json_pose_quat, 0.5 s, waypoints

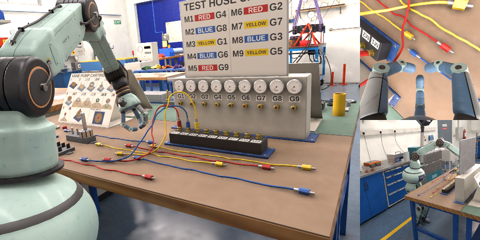R 529 190 860, 0 -41 -91, -1 91 -41, 21, tips 0 -18 132, 16 10 133, -16 10 133. Base. Camera -315 -592 1179, 80 55 -25, 55 -83 -9
{"arm": {"position": [0.529, 0.190, 0.860], "rotation": [0.001, -0.005, 0.978, -0.209], "gripper": 0.021, "thumb": [0.000, -0.018, 0.132], "index": [0.016, 0.010, 0.133], "middle": [-0.016, 0.010, 0.133]}, "base": [0.000, 0.000, 0.000]}

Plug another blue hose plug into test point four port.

{"arm": {"position": [0.527, 0.153, 0.817], "thumb": [0.000, -0.019, 0.133], "middle": [-0.016, 0.009, 0.133]}}
